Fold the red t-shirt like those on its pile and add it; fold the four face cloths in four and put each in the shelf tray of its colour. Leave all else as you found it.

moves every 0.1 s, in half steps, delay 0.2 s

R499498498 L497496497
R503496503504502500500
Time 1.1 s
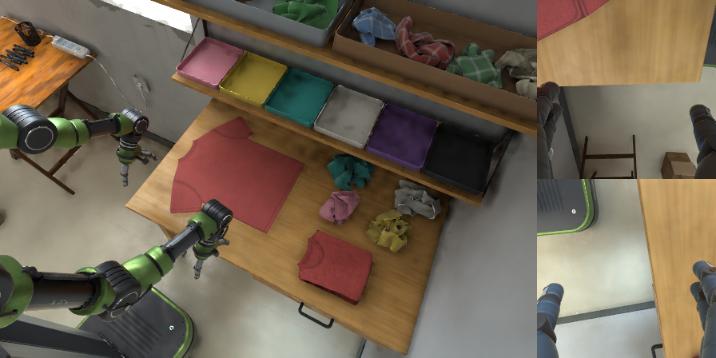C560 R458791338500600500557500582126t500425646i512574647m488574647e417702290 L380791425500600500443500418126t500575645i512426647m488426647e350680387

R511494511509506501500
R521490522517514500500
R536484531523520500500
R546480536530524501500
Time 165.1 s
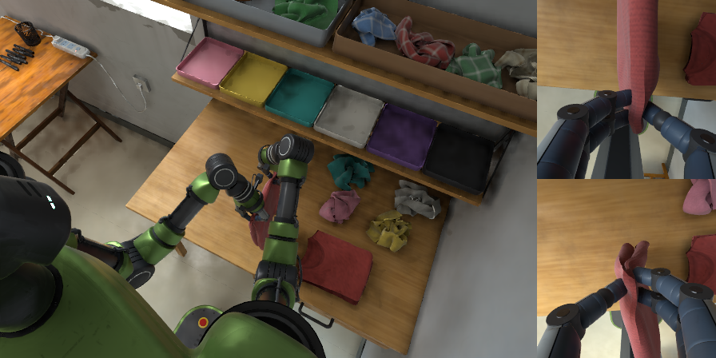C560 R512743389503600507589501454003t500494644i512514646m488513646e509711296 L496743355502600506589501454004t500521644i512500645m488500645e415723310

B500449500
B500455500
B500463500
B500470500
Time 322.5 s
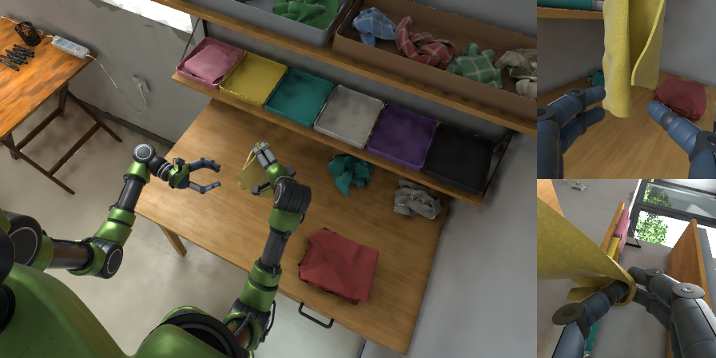C560 R500710394454510588468405494000t500495646i512509648m488509648e492737278 L462749394598518511512500401042t500530645i512471647m488471646e387740321

hold
R499498496
hold
hold
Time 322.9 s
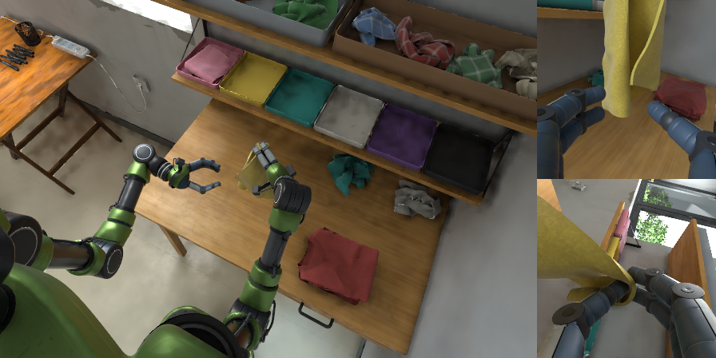C560 R500710394454510588468405494000t500495646i512509648m488509648e492737278 L462749394598518511512500401042t500530645i512471647m488471646e387740321

hold
hold
hold
hold
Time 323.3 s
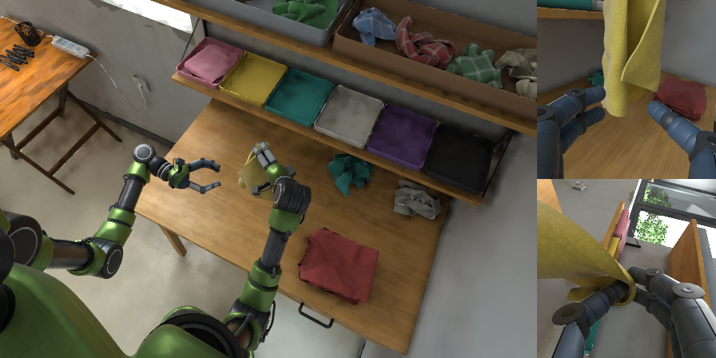C560 R500710394454510588468405494000t500495646i512509648m488509648e492737278 L462749394598518511512500401042t500530645i512471647m488471646e387740321

hold
hold
hold
hold
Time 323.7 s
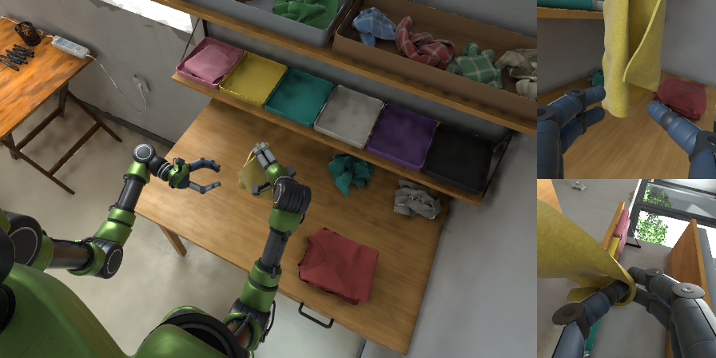C560 R500710394454510588468405494000t500495646i512509648m488509648e492737278 L462749394598518511512500401042t500530645i512471647m488471646e387740321

hold
hold
hold
hold
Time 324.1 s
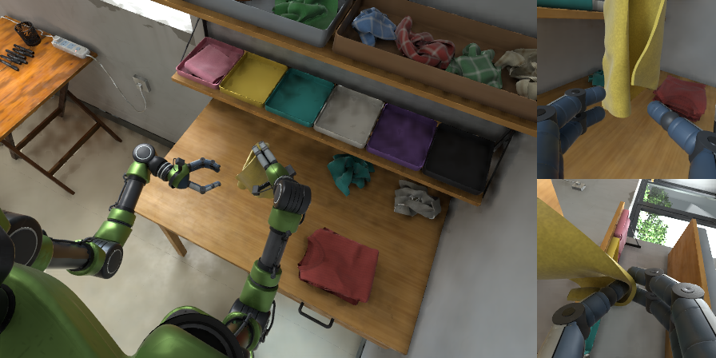C560 R500710394454510588468405494000t500495646i512509648m488509648e492737278 L462749394598518511512500401042t500530645i512471647m488471646e387740321

hold
hold
hold
hold
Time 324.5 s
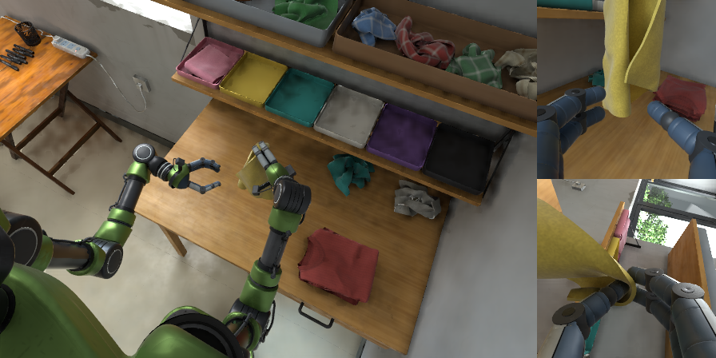C560 R500710394454510588468405494000t500495646i512509648m488509648e492737278 L462749394598518511512500401042t500530645i512471647m488471646e387740321

hold
hold
hold
hold
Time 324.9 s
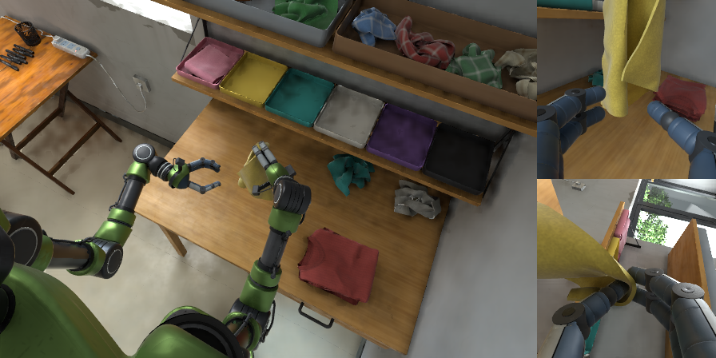C560 R500710394454510588468405494000t500495646i512509648m488509648e492737278 L462749394598518511512500401042t500530645i512471647m488471646e387740321

hold
hold
hold
hold
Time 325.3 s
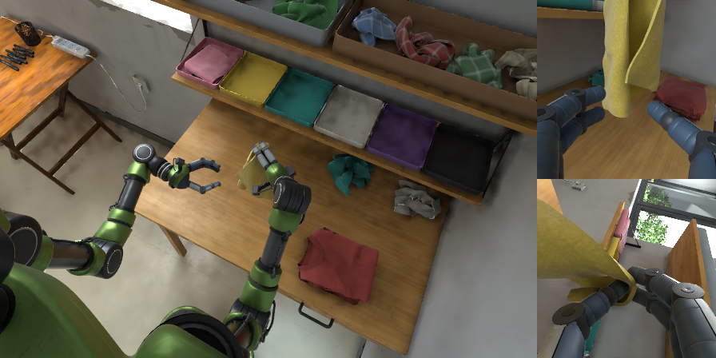C560 R500710394454510588468405494000t500495646i512509648m488509648e492737278 L462749394598518511512500401042t500530645i512471647m488471646e387740321

hold
hold
hold
hold
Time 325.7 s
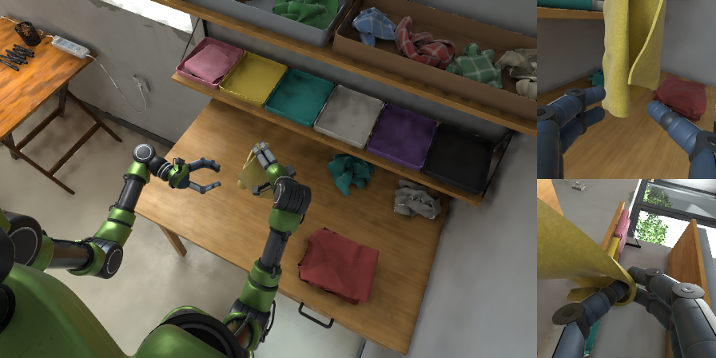C560 R500710394454510588468405494000t500495646i512509648m488509648e492737278 L462749394598518511512500401042t500530645i512471647m488471646e387740321

hold
hold
hold
hold
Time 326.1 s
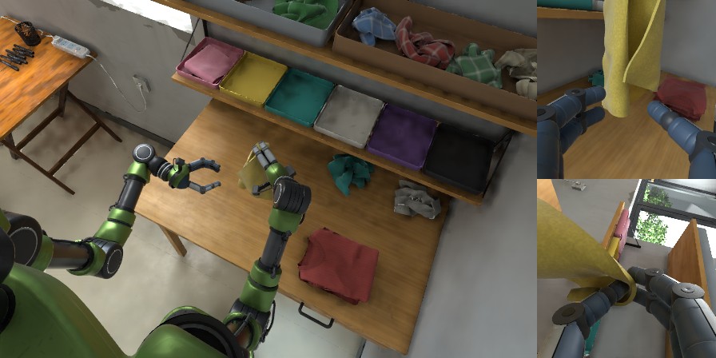C560 R500710394454510588468405494000t500495646i512509648m488509648e492737278 L462749394598518511512500401042t500530645i512471647m488471646e387740321

hold
hold
hold
hold
hold
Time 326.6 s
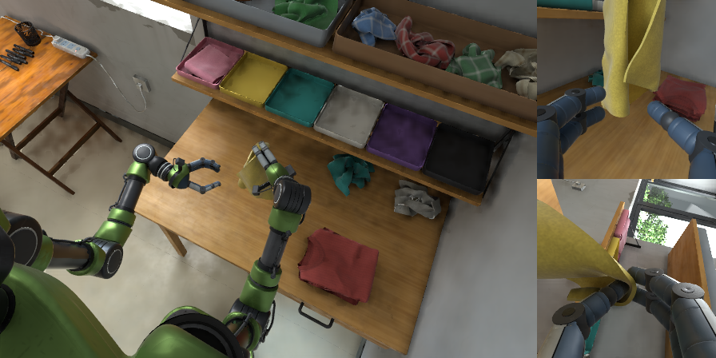C560 R500710394454510588468405494000t500495646i512509648m488509648e492737278 L462749394598518511512500401042t500530645i512471647m488471646e387740321

hold
hold
hold
hold
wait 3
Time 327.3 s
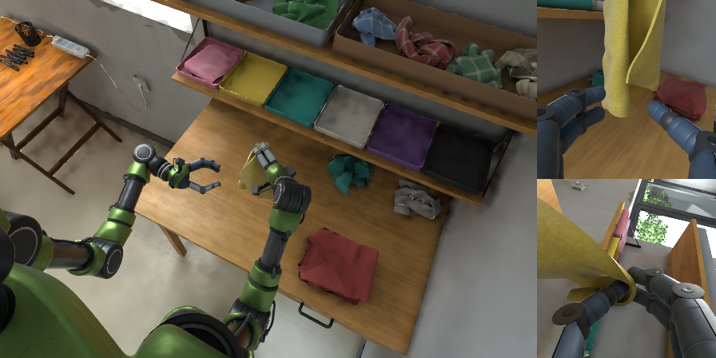C560 R500710394454510588468405494000t500495646i512509648m488509648e492737278 L462749394598518511512500401042t500530645i512471647m488471646e387740321

hold
hold
hold
hold
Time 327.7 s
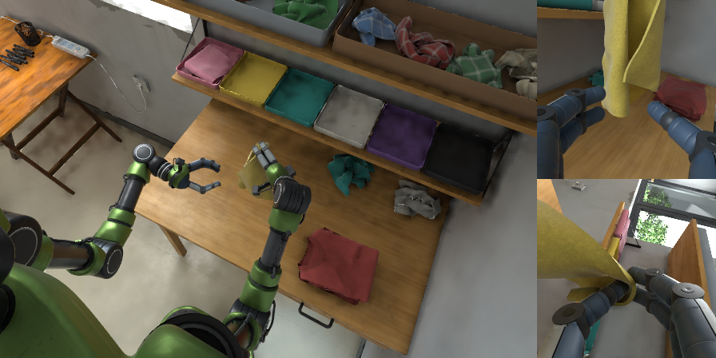C560 R500710394454510588468405494000t500495646i512509648m488509648e492737278 L462749394598518511512500401042t500530645i512471647m488471646e387740321

hold
hold
hold
hold
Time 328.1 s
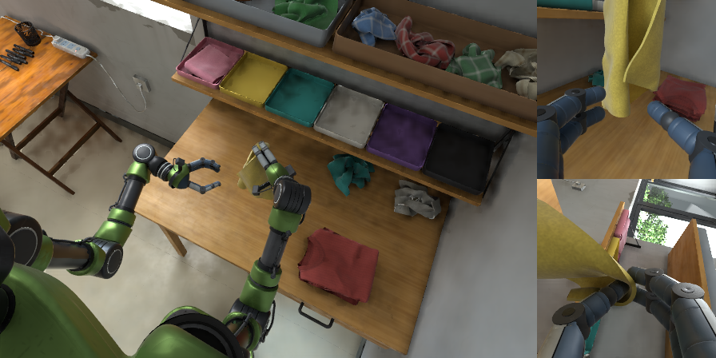C560 R500710394454510588468405494000t500495646i512509648m488509648e492737278 L462749394598518511512500401042t500530645i512471647m488471646e387740321

hold
hold
hold
hold
hold
